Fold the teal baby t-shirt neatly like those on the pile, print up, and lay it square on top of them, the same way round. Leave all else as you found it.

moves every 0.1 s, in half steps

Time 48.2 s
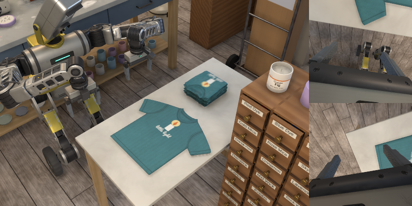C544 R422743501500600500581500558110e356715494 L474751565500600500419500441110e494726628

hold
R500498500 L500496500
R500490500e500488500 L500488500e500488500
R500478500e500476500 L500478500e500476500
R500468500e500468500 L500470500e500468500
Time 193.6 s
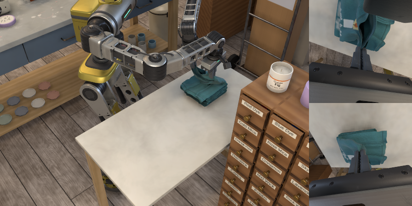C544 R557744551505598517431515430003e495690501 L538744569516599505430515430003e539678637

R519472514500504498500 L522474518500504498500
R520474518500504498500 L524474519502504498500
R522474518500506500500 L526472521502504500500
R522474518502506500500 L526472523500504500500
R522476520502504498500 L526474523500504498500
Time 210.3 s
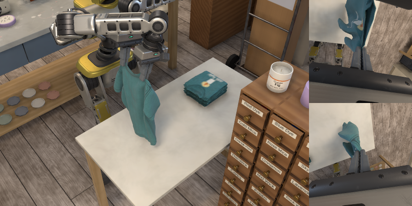C544 R482691483473596488427472438003e427644499 L464691504483596476427472438003e524648570

R442508454493500509500 L446504454491500509500
R448510459491500509500 L450508459491500509500e464506476
R450510461491500509500 L449512465491500509500
R455508465493500507500 L455512467493500509500
R461510470495500508500 L461512470493500507500
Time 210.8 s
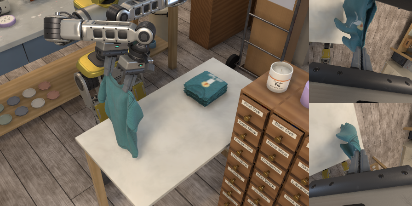C544 R468694472466592481429462441003e417645495 L450694494475592469429461441003e514651563

R468510475495500508500 L465508472493500505500
R472508481495500506500 L470504477495500506500
R477504486496500504500 L478504482495500506500
R483502488498500504500 L485504488
R490500495 L492502495
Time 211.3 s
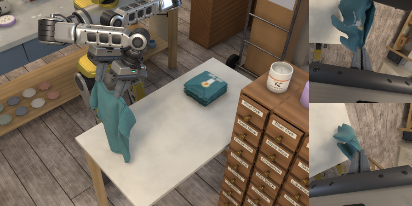C544 R462696468462590478431457442003e412646493 L444695489472590466431457442003e509654559

L498500498
R500500500
hold
hold
R507508507 L509506507
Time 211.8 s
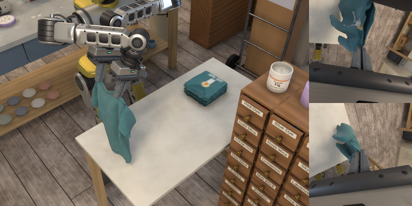C544 R462696468461590479431457442003e412646493 L444696489472590466431457442003e508654559

R515514514 L519514514
R520516516 L523518514
R520516516 L521518512
R520520518 L519518514
R520522518e519500506 L520522518
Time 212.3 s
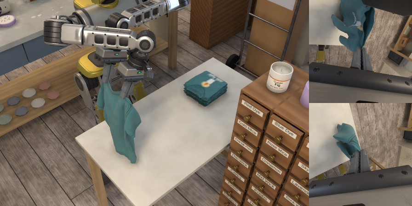C544 R467701472461590479431457442003e416647493 L449701493472590466431457442003e516655561

R522522518 L524524519
R524524521 L524526519
R524526519500500498500 L524530521
R524528519 L526534521502500500500
R524530521 L528534523
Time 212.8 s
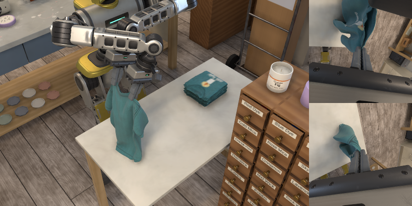C544 R474708478462590479431457442003e423649494 L456709498472590467431457442003e524657565

R526532521502500498500 L530530523502500498500e528502517
R528536521 L528530523e526500517
R528536519 L526534523
R528536521500500498500 L528536523
R530536523 L530536523500500498500
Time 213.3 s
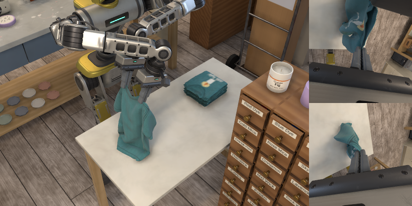C544 R481718484463591480430458442003e430653495 L464718505473590467431458442003e533659569

R530538523 L530536525
R530540525502500498500 L528536525502500498500
R530540525 L528540523
R530540525 L530542523
R529544527500500498500 L534544526502500498500
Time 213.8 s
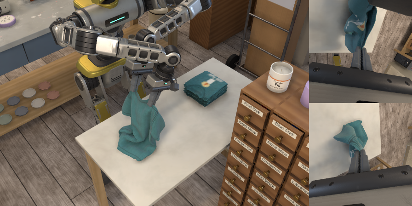C544 R490730491464591480430460441003e439659497 L473729512474591468430460441003e540663574

R531546527 L534546526
R531546529502500498500 L532546525
R531548529 L531546527500500498500
R531548529500500498500 L531544529502500498500e522512522
R531548527500500496500 L531544529502500498500e520512522
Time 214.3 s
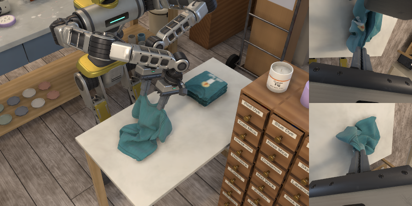C544 R499743499465592481429461441003e449668501 L482742519476592469429462441003e547668580

R532546525 L532546525e518516520
R530546523502500498500 L532548523502500498500e518522518
R530546525504500496500 L530546523504500496500e515520514
R529546527505500492500 L528546525505500494500
R531544527505500490500 L527544527505500492500
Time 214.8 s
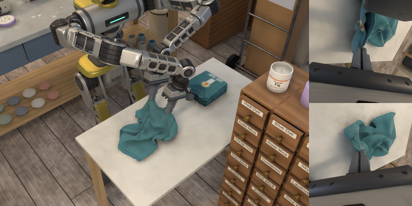C544 R507756506469594485427466440003e457677506 L490755526479594472428466440003e551674584

R533542528507500491500 L529542529507500491500
R531540527507498491500 L531540529509500491500
R530540525507498491500 L531538527507500491500
R528538523507500493500 L530538523507500491500
R526536521507500493500 L526538521507500491500
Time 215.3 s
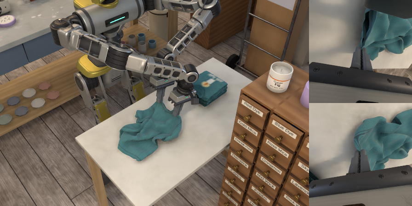C544 R515767513476597491426476438003e461687511 L498766533487597479425476438003e553677586

R522532518507500493500 L522534518507500493500
R520528520505500492500 L518530518505500494500
R518526518503500494500 L518528516505500494500
R515526516502500496500 L518526516
R513524511502500496500 L517522514502500496500
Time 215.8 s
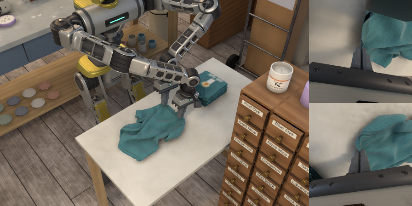C544 R520775518481598495424482437003e464693515 L503774538492598483424482437003e554681587

R513522509502500496500 L515520514
R515520512502500496500 L513518511502500498500
R513516509 L511516507502500498500
R507508507 L506510505
hold
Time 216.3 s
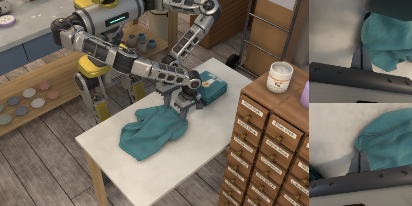C544 R523779520483599496424485437003e465698520 L506778540493599484424485437003e554683588

R500500500 L500500500
hold
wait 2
R500500500502500500516 L500500500500500500516
hold
R500500500500500500500
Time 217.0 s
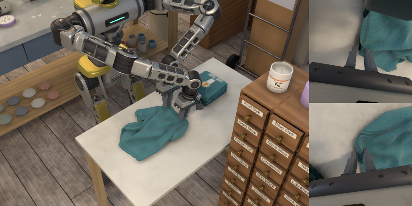C544 R523779520483599497424485437019e465698520 L506778540493599484424485437019e554683588

hold
R500498498 L500496500500500500503
R502488498 L502486502
R504476500500500500506 L504474502500500500503
R506470503 L506468503
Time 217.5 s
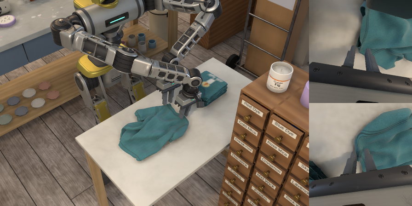C544 R524775520483599496424485437025e465696519 L507774541493598484424485437025e555681590

R508470501500500500507 L508468505500500498503
R506470501 L508470505
R502472498 L506474503
R495474491500498500500 L504480502502498500500
R487476485500494498500 L504484504502494500500
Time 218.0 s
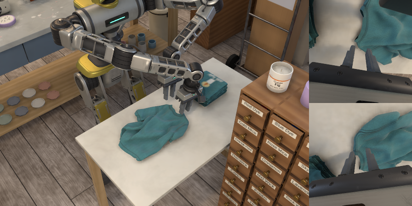C544 R524767519484599496425485436027e465691517 L508767542494599485425486436028e556676593

R482476480502492498500 L504484504502494500500
R478474476502492498505 L504482502502494500505
R475474471502492498500 L504480502502492500500
R471476467502490498500 L506478503502490500500
R465476466502490500500 L506480503502490500500
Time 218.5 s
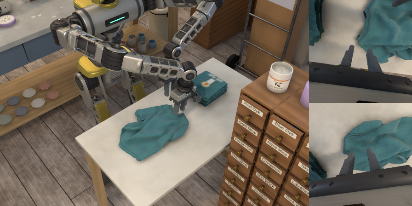C544 R517760511486599496431488429032e458684507 L510762543495599486430486430033e557673595

R463474468500490500500 L504480500502490500500
R461474466500488498500 L502478498504490500500
R461474464502488498500 L502478496504490500500
R460474462502488498500 L504478496502490498500
R455476463502486498504 L504480496502488498504
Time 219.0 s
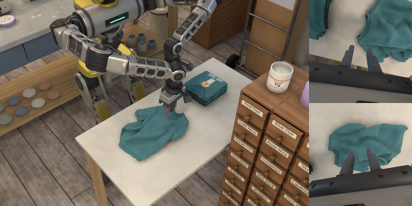C544 R507754502488599496438489422032e446677496 L511756542496599488437488424033e556670596

R455480463502480496500 L505480492504484500500
R457482466504474496500 L505480488506478501500
R457482466504472496500 L506478482508476501500
R457484466503472494500 L504478476506476499505
R455486465503474494500 L505482472506476499505
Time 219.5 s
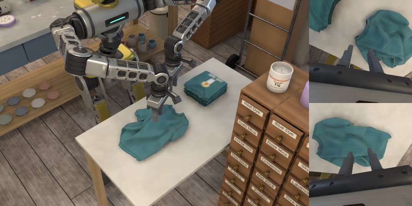C544 R494748491494600497460495408036e430673488 L512750538499600493455493411038e554667594

R455488467504474496500 L505484468506476501500
R459490470504476496500 L507486467506478501500
R461490472502478496500 L509488467504480498500
R462492474502478496500 L507488467504482498500
R466494474502480498500 L505488468504484500503
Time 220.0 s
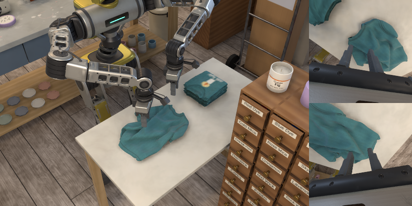C544 R483745483499600499482499402036e414672483 L514746528500600498474498403038e551666587

R472496475502484498500 L503490472504486500500
R478498482502488498500 L502494478502490500500
R487500491 L501496488500494500496
R496500498500498500500
L500500500
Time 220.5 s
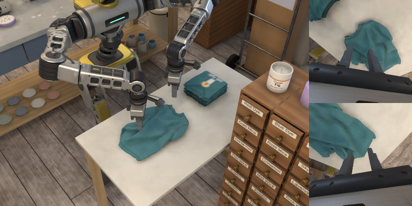C544 R479745480500600500490500401036e409673482 L514745524500600500481500402037e549666584

hold
hold
hold
L483506504500492500500e493492493
L467510509500482500500
L459512508498478498500
